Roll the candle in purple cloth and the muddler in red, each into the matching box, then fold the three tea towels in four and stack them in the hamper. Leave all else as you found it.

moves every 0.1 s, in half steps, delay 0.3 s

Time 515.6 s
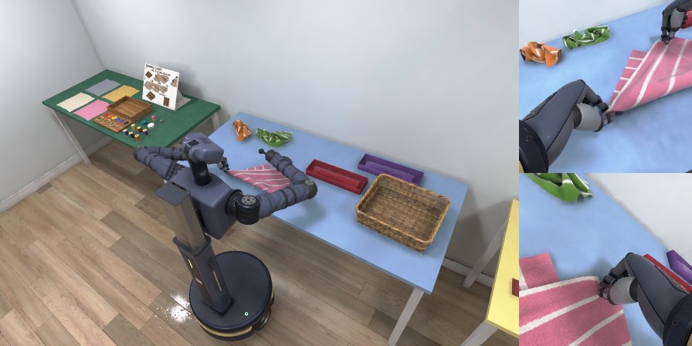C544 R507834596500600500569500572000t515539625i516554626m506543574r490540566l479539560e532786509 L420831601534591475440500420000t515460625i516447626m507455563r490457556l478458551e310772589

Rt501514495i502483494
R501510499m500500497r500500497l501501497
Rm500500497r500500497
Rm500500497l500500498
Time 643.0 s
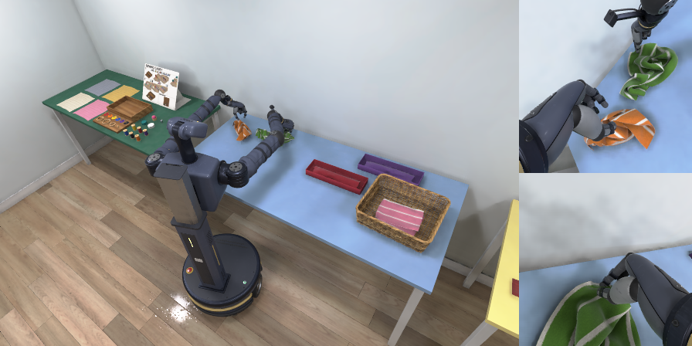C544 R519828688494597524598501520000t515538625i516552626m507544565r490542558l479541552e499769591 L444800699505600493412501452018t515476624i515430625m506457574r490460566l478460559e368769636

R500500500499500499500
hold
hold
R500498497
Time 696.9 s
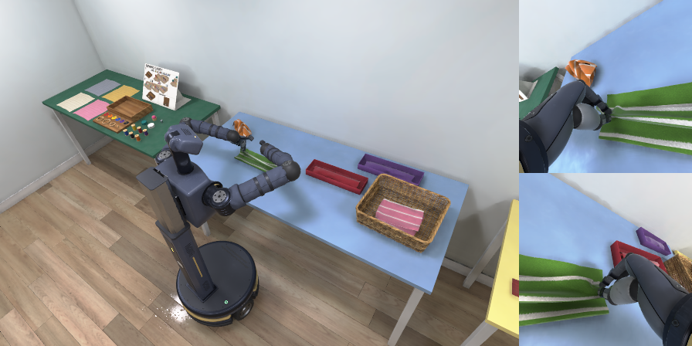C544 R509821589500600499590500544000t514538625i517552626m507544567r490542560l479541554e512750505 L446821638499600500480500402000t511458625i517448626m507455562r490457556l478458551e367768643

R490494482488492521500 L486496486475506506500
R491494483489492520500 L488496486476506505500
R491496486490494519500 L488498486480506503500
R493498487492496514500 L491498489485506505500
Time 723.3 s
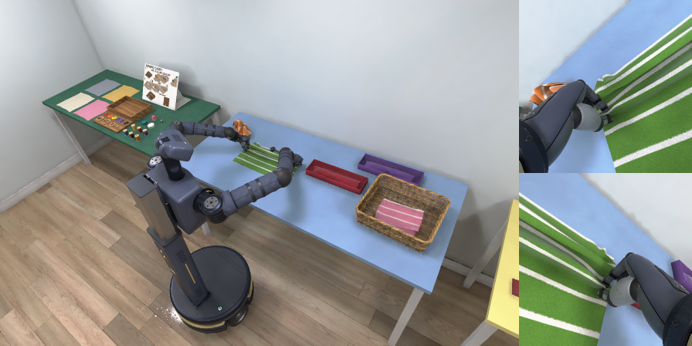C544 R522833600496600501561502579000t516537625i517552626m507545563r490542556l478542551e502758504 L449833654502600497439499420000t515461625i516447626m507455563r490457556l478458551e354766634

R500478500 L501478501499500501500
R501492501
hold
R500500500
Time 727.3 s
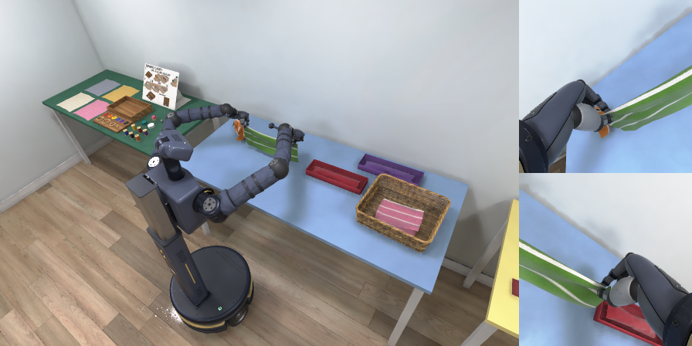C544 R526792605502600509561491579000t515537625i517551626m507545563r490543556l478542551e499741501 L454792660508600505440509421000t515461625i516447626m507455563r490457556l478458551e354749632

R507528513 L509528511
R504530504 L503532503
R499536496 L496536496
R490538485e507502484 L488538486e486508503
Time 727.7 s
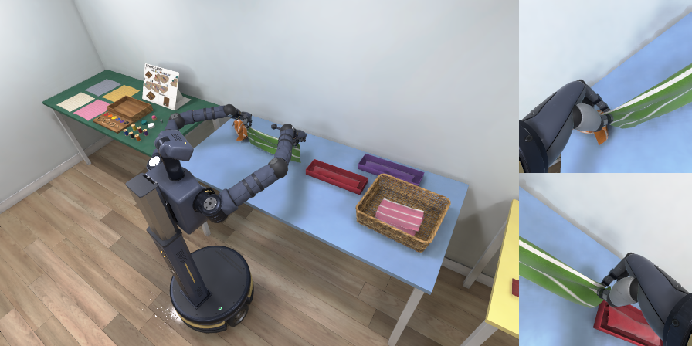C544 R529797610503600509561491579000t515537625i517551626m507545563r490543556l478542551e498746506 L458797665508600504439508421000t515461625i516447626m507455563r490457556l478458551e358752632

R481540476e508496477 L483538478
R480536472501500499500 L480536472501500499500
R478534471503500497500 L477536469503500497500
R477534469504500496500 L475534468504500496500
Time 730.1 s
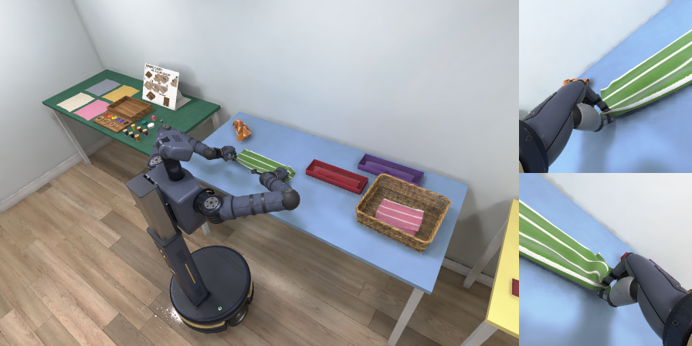C544 R502830574518594528557467575000t515537625i517551626m507545563r490543556l478542551e508761473 L430830629523594524442533425000t514461625i516447626m507455563r490457556l478458551e335771634

hold
hold
L500498500
hold
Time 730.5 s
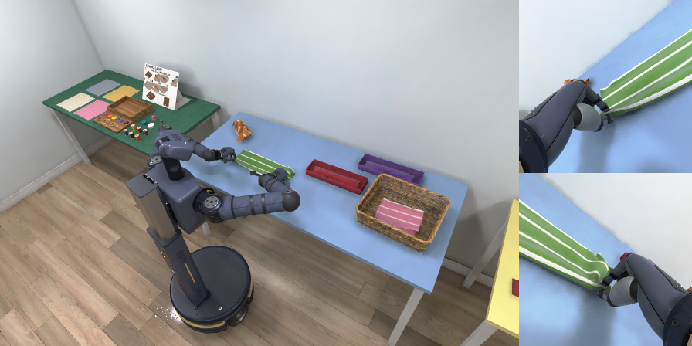C544 R501831573518594529557466575000t515537625i517551626m507545563r490543556l478542551e508762472 L430831628524594525443534426000t514461625i516447626m507455563r490457556l478458551e335772634

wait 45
R497492497499500501500 L497492497499500501500
R494482492497500503500 L493482493497500503500
R490472487496500504500 L490472487494500503500
R488464483492500506500 L487464485492500506500
R487456482490500507500 L486456483490500507500
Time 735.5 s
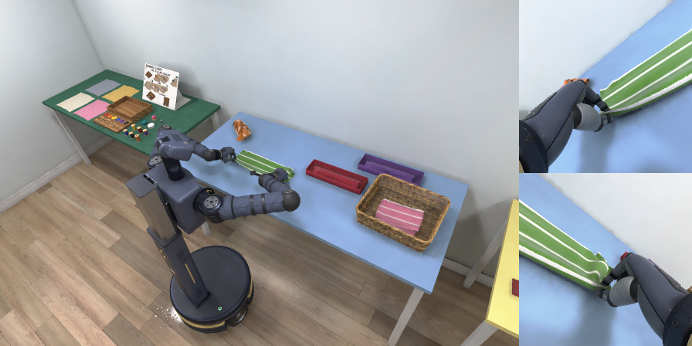C544 R501830573518594528557467575000t515537625i517551626m507545563r490543556l478542551e508762472 L430830628523594524442534425000t514461625i516446626m507455563r490457556l478458551e335771634

R484452479489500509500e491458480 L483452481489500509500e489464500
R481448476489500509500e490454479 L481448476489500509500e490460496
R481446474489500509500e488456478 L480444475489500509500
R481444474487500510500 L480444475487500510500
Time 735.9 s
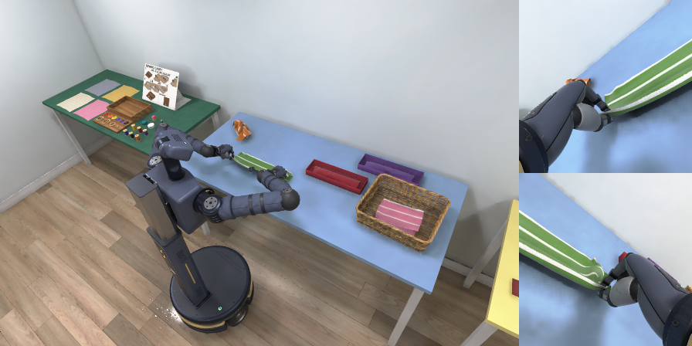C544 R499823570514596524559473576000t515537625i517551626m507545562r490543556l478542551e507756469 L427823625520596519441527424000t514461625i516446626m507455563r490457556l478458551e332767634

R481446474486500512500 L480446475486500512500
R480450475485500510500 L481450474487500510500
R481452476486500509500 L483452475487500510500
R483456478489500509500 L483458478489500509500
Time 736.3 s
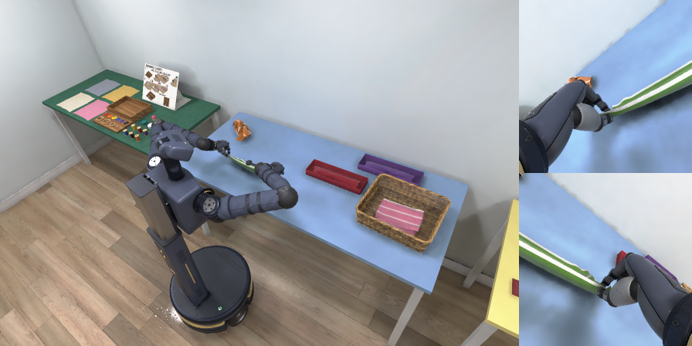C544 R494812564507598516560483578000t515537625i517551626m507545562r490543556l478542551e505747464 L422811619514598511440517422000t514461625i516446626m507455563r490457556l478458551e329759633

R485462480490500507500 L485464480490500507500
R488472486492500506500 L490472485493500507500
R493480490 L494478489494500506500
R497490494497498503500 L496490493
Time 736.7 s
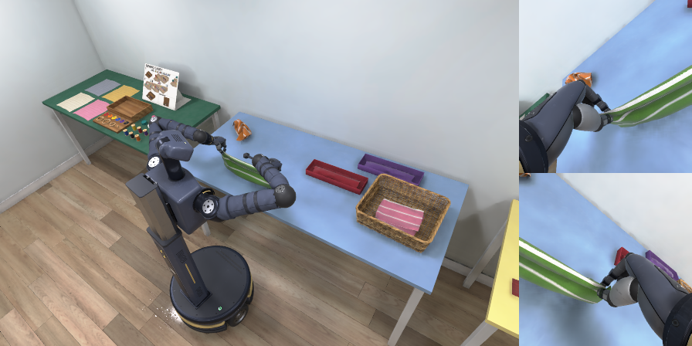C544 R490801558500600506561495579000t515537625i517551626m507545562r490543556l478542551e502741460 L418801614507600502439506421000t514460625i516446626m507455563r490457556l478458551e328754632

Re497492497 L499496499
hold
hold
R500512503499502501500 L501512504497500500500
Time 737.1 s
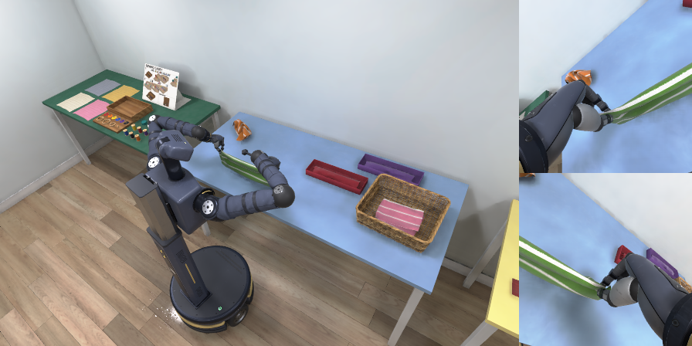C544 R488797556497600502561500580000t515537625i517551626m507545562r490543556l478542551e501740459 L416797611503600498439500421000t514460625i516446626m507455563r490457556l478458551e328751631

R503522506497502503500 L504524507494500503500
R507530510494500503500 L506530508494500506500
R510532513493500504500 L507532510494500506500
R510534513493502504500 L510534513493500504500
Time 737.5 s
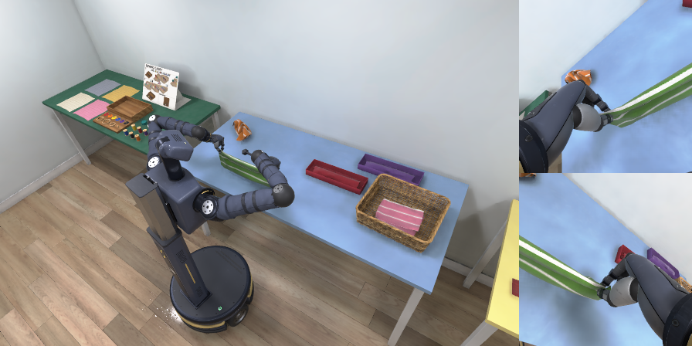C544 R488798556497600502561501579000t515537625i517551626m507545562r490543556l478542551e501739459 L416797611503600497439499421000t514460625i516446626m507455563r490457556l478458551e328752631

R512532514493502504500 L512534517493500504500e506508503
R513532518494500503500 L515534520496500504500
R517532522496500504500 L517532522497500503500
R520532528497500503500e504504534 L520532528496500501500
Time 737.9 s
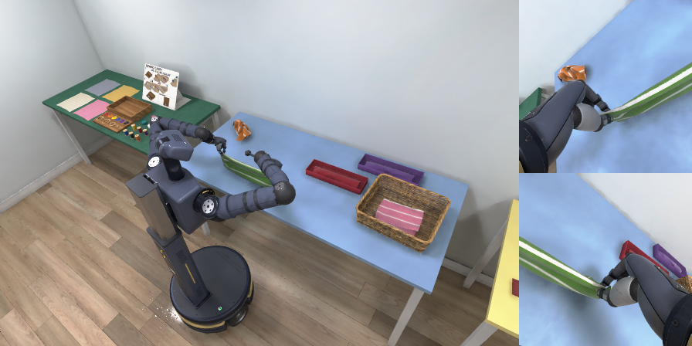C544 R490805558493600497561506579000t515537625i517551626m507545562r490543556l478542551e503740464 L418804613499600492439493421000t514460625i516446626m507455563r490457556l478458551e330755632

R523532531497500503500 L522532532494500503500
R526530536497500503500 L525532535494500503500
R530530538496500504500 L528530538497500503500
R530528538494500503500 L530528538497500503500
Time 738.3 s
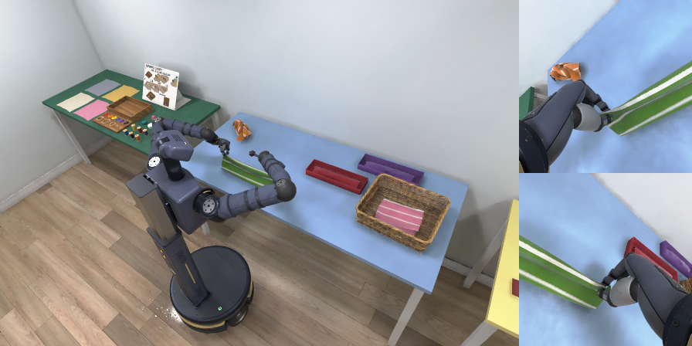C544 R493812563490599493561511578000t515537625i517551626m507545562r490543556l478542551e504742470 L421812618496599489439489421000t514460625i516446626m507455563r490457556l478458551e332757633

R529528539494500503500 L530528538494500503500
R529526539497500503500 L529526539494500503500
R529524539497500503500e497512544 L529524539496500504500e528504502
R529522536494500503500 L528522538496500504500e528504502
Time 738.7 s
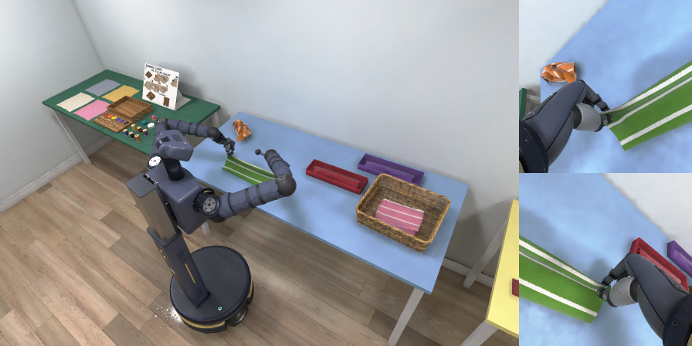C544 R499818570488599489561516578000t515537625i517551626m507545562r490543556l478542551e505745479 L427818626493599485440484422000t514460625i516446626m507455563r490457556l478458551e337760634

R528520538494500503500 L528518538494500503500e530504501
R528520538496500504500 L528518538494500503500
R526518536496500504500 L526518536496500504500
R526514533493500504500 L526516533496500504500
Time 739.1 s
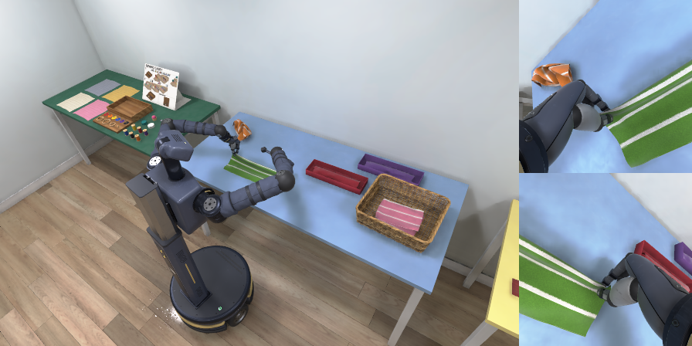C544 R505824578485598486560521577000t515537625i517551626m507545562r490543556l478542551e504748489 L434824634490598481440479423000t514460625i516446626m507455563r490457556l478458551e343761635

R525516532492500506500 L525516532493500504500
R525514529492500506500 L522514529492498506500
R523512528492502506500 L520512528490498507500
R520510525492502506500 L520510525490500507500
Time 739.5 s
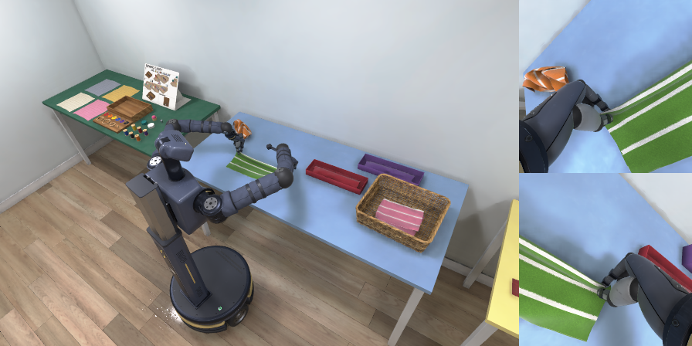C544 R511827586481596481559526576000t515537625i517551626m507545562r490543556l478542551e503753498 L439828641486596477441474424000t514460625i516446626m507455563r490457556l478458551e351763634

R515510520492500506500 L516510521492500506500
R507504513 L509506511
L501500504
hold
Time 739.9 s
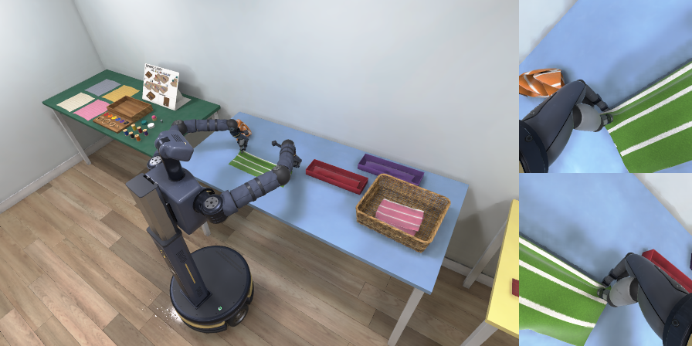C544 R516830592476594475558535574000t515537625i517551626m507545562r490543556l478542551e500758508 L444830647482594470443465426000t514460625i516446626m507455563r490457556l478458551e359766634

hold
hold
hold
Rt501510497i502490497m500500501r500500501l500500501 Lt502489496i502510496m500501501l500500501
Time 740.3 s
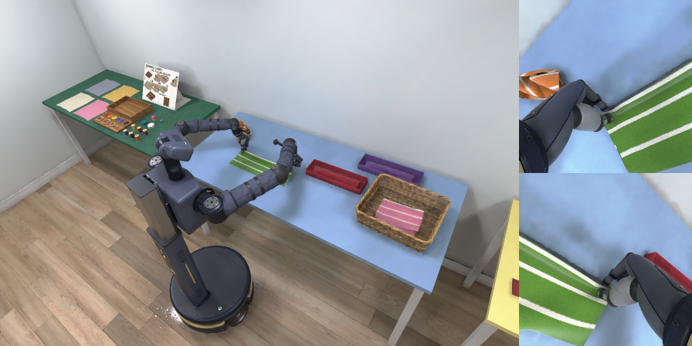C544 R517831594475593473557537573000t515537625i517551626m507545562r490543556l478542551e499760511 L445831649481593468443463426000t514460625i516446626m507455563r490457556l478458551e361766633

Rt500501498i500501499m500499505r500499504l501498502 Lt501500499i500499499m500502503r500501502
R501500499499500501500t500491500i498517501m500499506r500498509l501499505 Lt501512500i499488500m500500506r500502505l501502505
Rt500488500i498520500m500498508r500499506l500498504 L500500500499500501500t501516500i499485500m500501506r500502509l501503507
R500500500500500500500t500488500i498518499m500499507l500499503 Lt500514500i499486500
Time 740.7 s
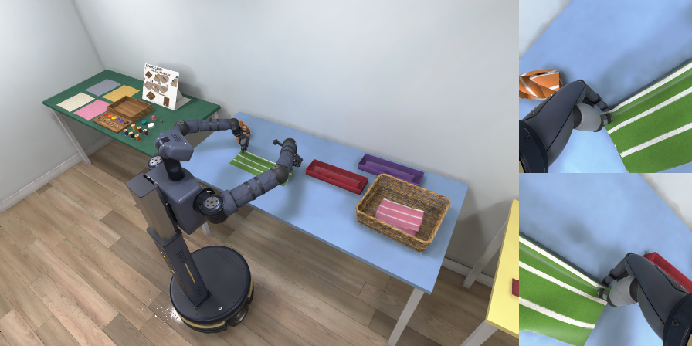C544 R517831594475593473557537573000t515536625i517551625m507545563r490543556l478542551e499760511 L445831649481593468443463426000t514460625i516446626m507455563r490457556l478458551e361766633

Rt500494500i499507499m500500502r500500502 Lm499500502l500501504
Rm500500502l500500502 Lt500502500m499500502
Rm500501502r500500502 Lm500500502r500500501
Lm500500502
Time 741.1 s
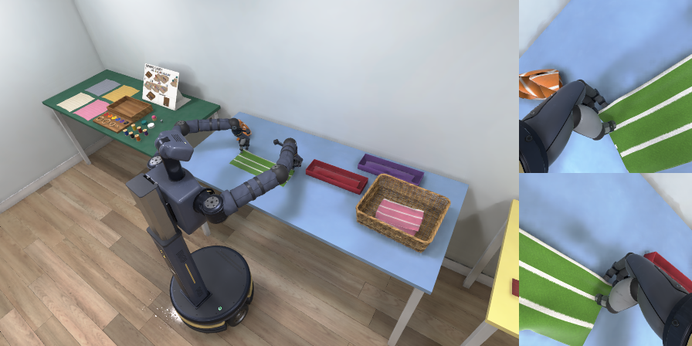C544 R517831593475593473557537573017t515524624i515570625m507543573r490541563l478540556e499760512 L445831649480593468444462427017t515475624i515431625m507457570r490460565l479461558e361766633

Rr500499501l501500502 Li500501500m500500502
Lm500500502
Lm500500502
hold
Rl500499500
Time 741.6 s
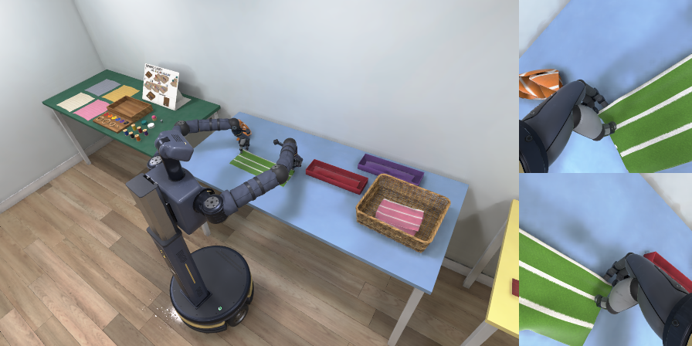C544 R517831593475593473557537573019t515523624i515570625m507544574r490540566l478540559e499760511 L445831649480593468444462427018t515476625i515430625m506457573r490460566l479461560e361766633

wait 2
R501480501506494497500e503482491 L503478503507506496500
R504458504510490493500 L504456507511510491500
R504446504514488491500 L504446507514512488500
R503454503514488491500 L503452506513512490500
R503472503 L503470506508508494500
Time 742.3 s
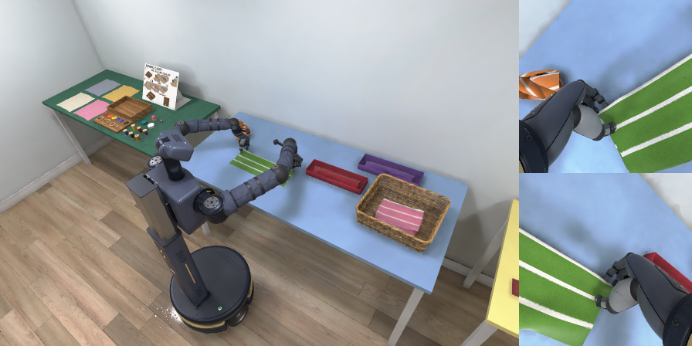C544 R517830594476593473556536575019t515523624i515570625m507544574r490540566l478539559e499759511 L445830649480593470442464427018t515476625i515430625m506457574r490460566l479461560e361766633

hold
R501500501
hold
R499498499500498500500t500496500i500504500 L500498500t500504500i500496500
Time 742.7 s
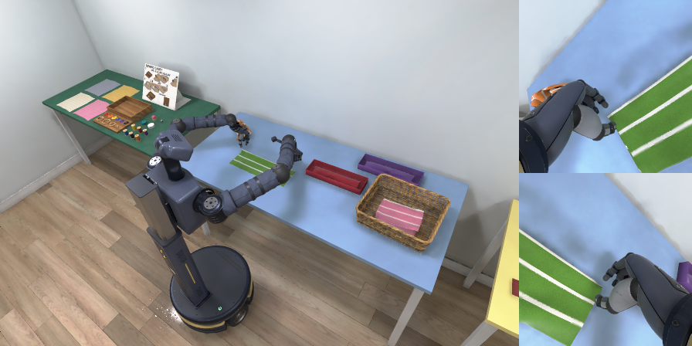C544 R518820595483597480552526581019t515523624i515570625m507544574r490540566l478539559e500754506 L446820651485597479434475429018t515476625i515430625m506457574r490460566l479461560e357762634

R493494499501494499500t500490500i500510500 L504494496501506499500t500510500i500490500
R487490499504488499500 L507490493501514499500e499490499
R483486498504482499500 L510486493503518497500
R482484496504480499500 L513484490503520497500
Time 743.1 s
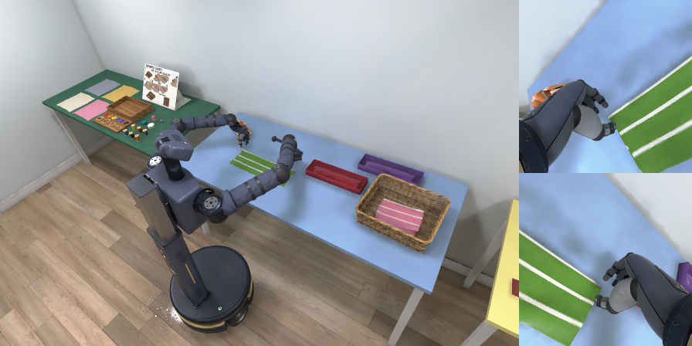C544 R518820595483596480552526582020t515523624i515571625m507544574r490540566l478539559e500754506 L446820651485597479434475429019t515477625i515429625m506457574r490460566l479461560e357762634

R477484498506480497500 L514486488501522496500t500501500
R474486498506478497500 L514486488503524494500
R473486499506476497500 L515486487504526496500
R470486499507474498500e504494487 L518486484504528496500
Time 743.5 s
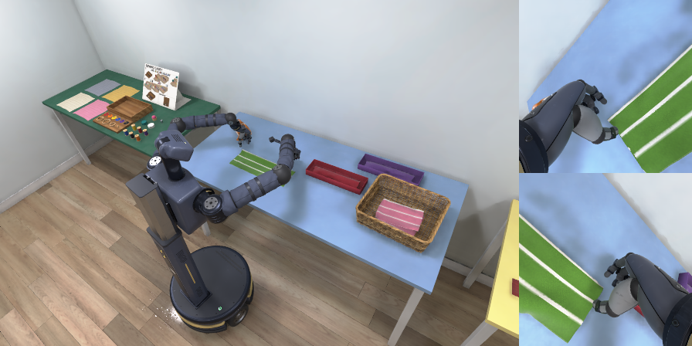C544 R515818594487597481542523588033t515514624i515580625m507544575r490540566l478539559e501753503 L448817649484597483426477437033t515486625i515420625m506457574r490460566l479461560e357761633

R469488498507472498500 L519488483503530494500
R469490498507472498500 L519490483503530494500
R465492499507470498500 L521492481504530496500
R463492501507470498500 L522492480506532494500
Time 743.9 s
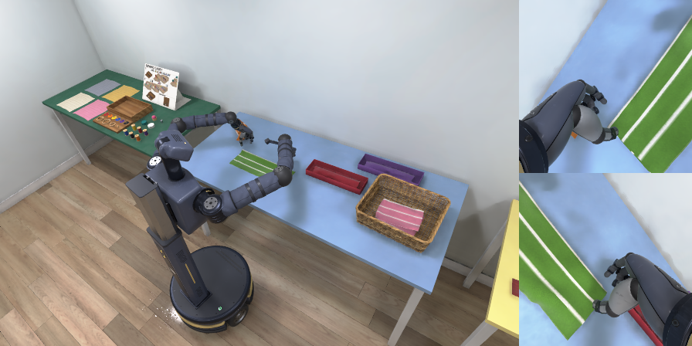C544 R509815594492598484526518595033t515514624i515580625m507544575r490540566l478539559e502752500 L452815647485598488414481452033t515487625i515420625m506457574r490460566l479461560e358761633

R463494501507470498500 L524494478504532493500
R460496501506468497500 L524498478503532494500
R459498502506468497500 L525498477503534494500e517504497
R459502502507468498500 L525500477501534496500
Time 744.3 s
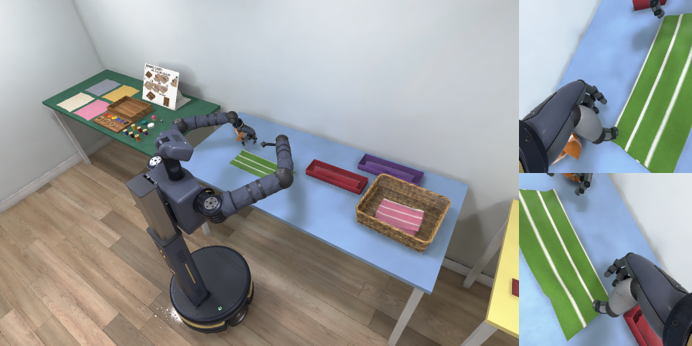C544 R502813595497599488505512599033t515514624i515580625m507544575r490540566l478539559e503753497 L456813643487599495405486473033t515487625i515420625m506457574r490460566l479461560e360762633

R459504502506466500500 L525504477500532494500
R458508504506466500500e500512506 L528508474499530496500
R458510506504468499500 L526510475499530496500
R458512506504468499500 L526512475499530496500
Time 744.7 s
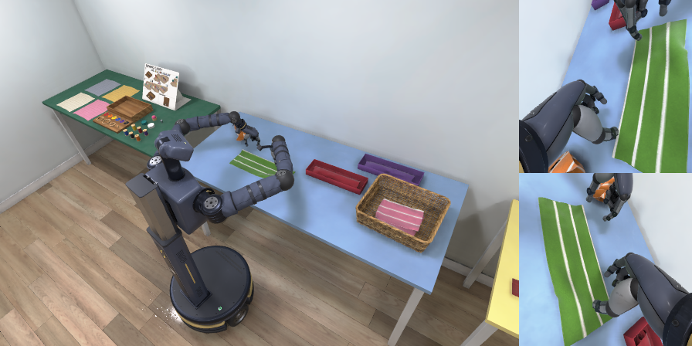C544 R494812595502600492481508598033t515514624i515580625m507544575r490540566l478539559e504756497 L462812638490599499401490497033t515487625i515420625m506457574r490460566l479461560e364764632

R456516505503468500500 L528514474499530496500
R459516505504468501500 L529516473499530496500
R459518505504470501500 L526518473499528496500
R461520506504472499500 L525520474500526497500
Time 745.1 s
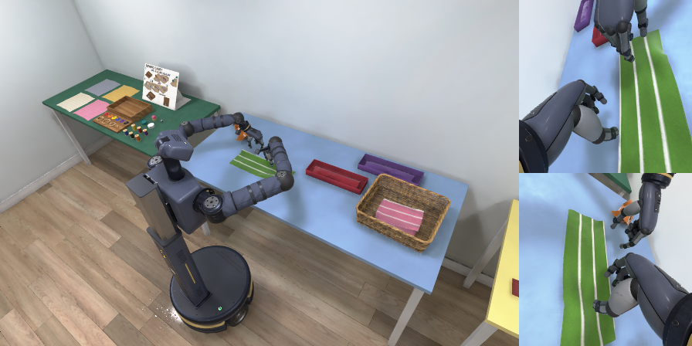C544 R485814596504600497458505591033t515514624i515580625m507544575r490540566l478539559e504759499 L468814633493600500402493520033t515487625i515420625m506457574r490460566l479461560e369767631

R461520506504474499500 L524520475500524497500
R462520508503474500500 L524520475499522496500
R466520506503476500500e492512520 L522520477499522496500
R469520506503480500500 L519520480500520497500
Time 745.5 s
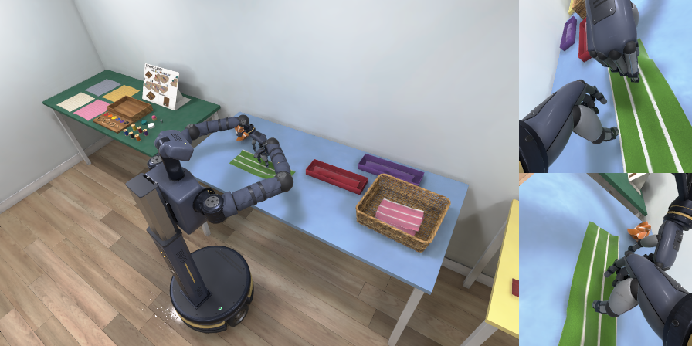C544 R476818598505600501438503579033t515514624i515580625m507544575r490540566l478539559e503764503 L474818627496600501409496541033t515487625i515420625m506457574r490460566l479461560e377772628

R472516506503482500500 L518518481499518499500
R476516505501484499500 L517514483499514499500
R484508502500490500500 L510508490501508499500
hold
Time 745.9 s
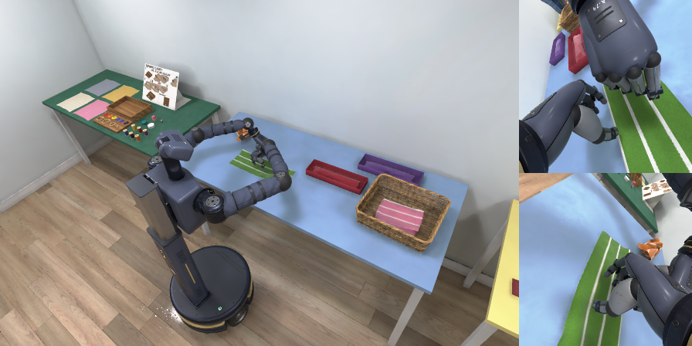C544 R469823600505600504426501567033t515514624i515580625m507544575r490540566l478539559e501767507 L478823622498600501416498555033t515487625i515420625m506457574r490460566l479461560e383776625

L500500500500500500500
R500500500 L500500500
hold
hold
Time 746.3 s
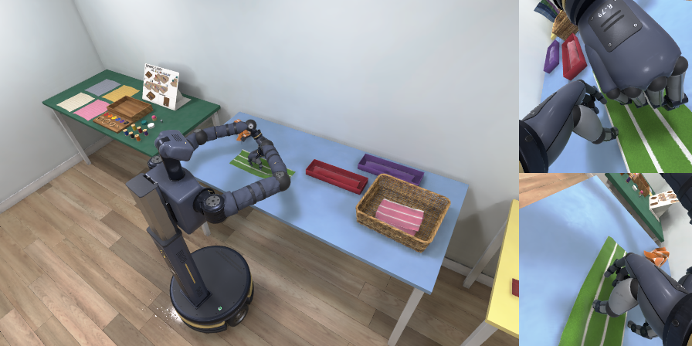C544 R465825600505600505421501561033t515514624i515580625m507544575r490540566l478539559e500769509 L481825620499600501421499561033t515487625i515420625m506457574r490460566l479461560e387777623

hold
R500508500 L497508500
R500520500 L499520501e500504500
R500528500501500499500 L500528500e501510499
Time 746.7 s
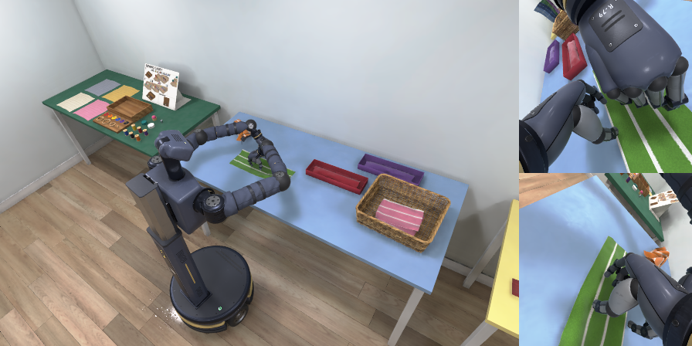C544 R465825600505600505421501561033t515514624i515580625m507544575r490540566l478539559e500769509 L481825620499600500420499561033t515487625i515420625m506457574r490460566l479461560e387777623

R500530500 L500528500e501512499
R500528497 L499528499501502499500e500512500
R500524497 L500522500
R500512500 L500514500500500500500
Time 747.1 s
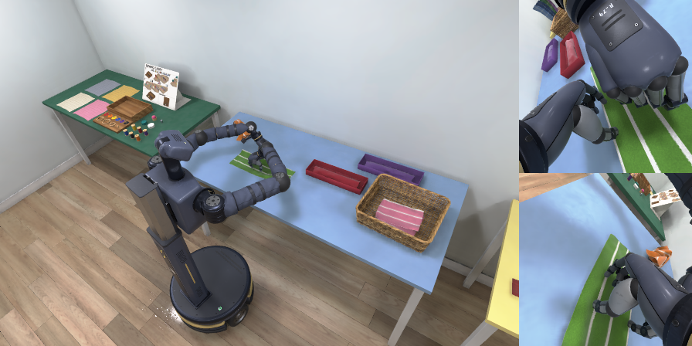C544 R465829601505600505421501561033t515514624i515580625m507544575r490540566l478539559e500771509 L481829620499600500420499560033t515487625i515420625m506457574r490460566l479461560e387779623

hold
R500500500
hold
hold
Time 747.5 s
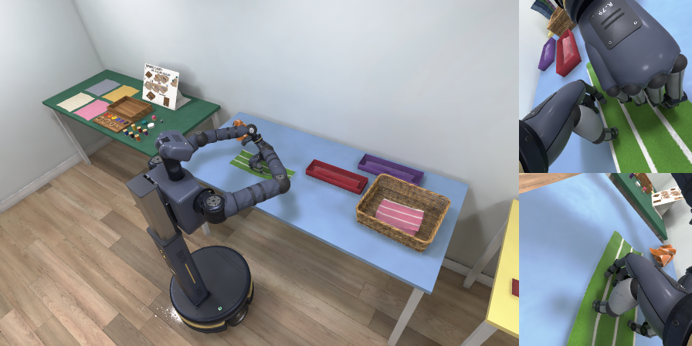C544 R465833600505600505421501561033t515514624i515580625m507544575r490540566l478539559e500774509 L481833620499600501421499561033t515487625i515420625m506457574r490460566l479461560e387781622

R500502500 L500504500
R500506500 L500506500
L500508500
R500504500 L499510499
R500504500 L497514500
L499514501i500499500
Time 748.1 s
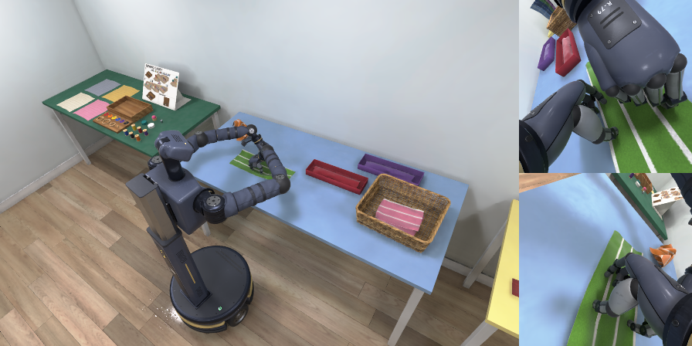C544 R465834600505600505421501561033t515514624i515580625m507544575r490540566l478539559e500774509 L481834620499600501421499561033t515487625i515420625m506457574r490460566l479461560e387781622

hold
Ri501500500
R501504501 Li500498501
hold
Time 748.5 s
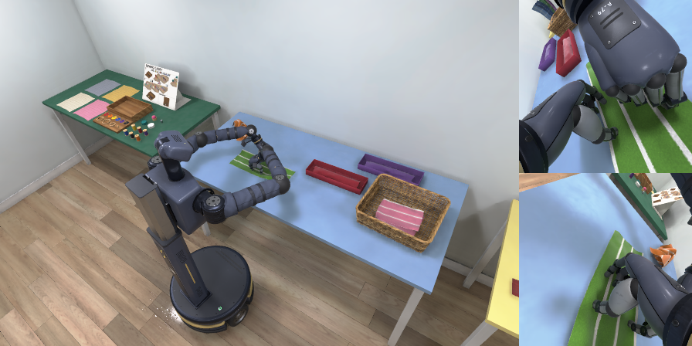C544 R465834600505600506421501561034t515513624i515580625m507544575r490540566l478539559e500774509 L481834620500600501421500561033t515487625i515420625m506457574r490460566l479461560e387782622

Rt500505500i500496500 Lt501496500i500503501
R500506500i500495500 Lt500495500i500505500
R501508501t500505500 Li500505500
Rt500505500i500495500 Lt500495500i500506500
R501510501i500495500
Rt500504500i500495500 Lt501496500i501506500
Rt501505500i501495500 Lt501495500i501507500
